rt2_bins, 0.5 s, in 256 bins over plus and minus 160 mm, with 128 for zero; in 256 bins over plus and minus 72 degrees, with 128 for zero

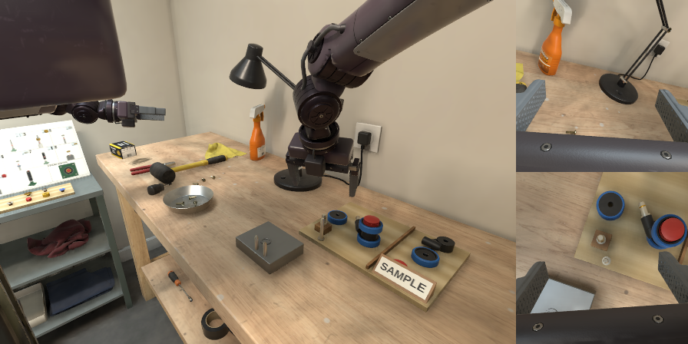R 464 -175 159, 43 14 -89, 31 -95 0, 110. L 393 397 244, 89 -42 -16, -35 -88 32, 110. Base. Camera -2 -462 415, 64 67 -39, 72 -70 -2

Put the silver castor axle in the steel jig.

0 130 128 101 127 128 128 93 128 128 128 128 128 128 0 128 128 128
